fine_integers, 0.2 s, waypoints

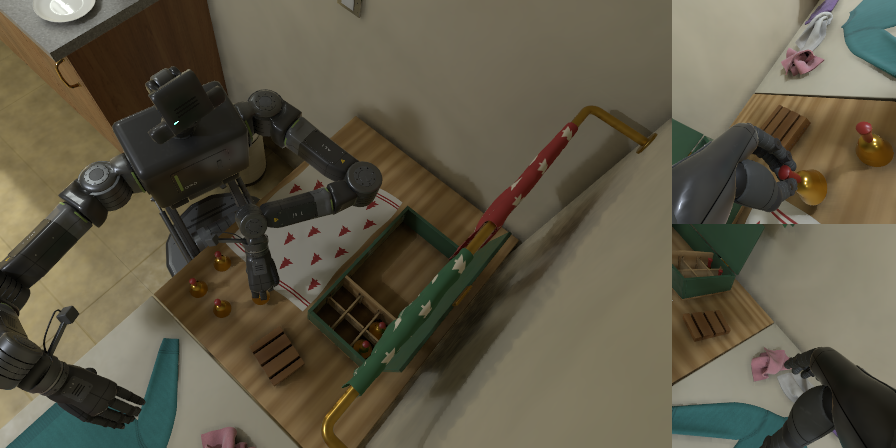R 520 -381 1062, 0 0 -100, 85 52 0, 96, tips 15 -12 123, 21 106 124, 4 106 125, -13 107 122, -28 104 102. L 425 -19 859, 5 -2 -100, -94 33 -5, 3, tips 16 -37 124, 24 -57 125, 6 -53 125, -10 -41 57, -21 -40 52. Base. Camera 784 -97 2052, -32 28 -91, 54 84 7
52005,-38099,106233,-15395,-27383,4,9600,1499,-1202,12307,2110,10571,12422,396,10627,12528,-1254,10678,12159,-2816,10442,10219,42472,-1862,85852,-17973,25413,-657,340,1565,-3653,12410,2440,-5715,12546,614,-5270,12512,-972,-4094,5738,-2112,-3982,5231,0,0,0

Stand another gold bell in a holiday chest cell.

51998,-38100,106228,-15400,-27389,-21,9600,1493,-1193,12310,2112,10562,12425,393,10616,12531,-1256,10666,12164,-2816,10434,10224,42536,-1860,90352,-17963,25417,-641,0,1565,-4653,12110,2240,-5015,12346,601,-4957,12353,-1057,-4159,5601,-2105,-4055,5174,2,0,1
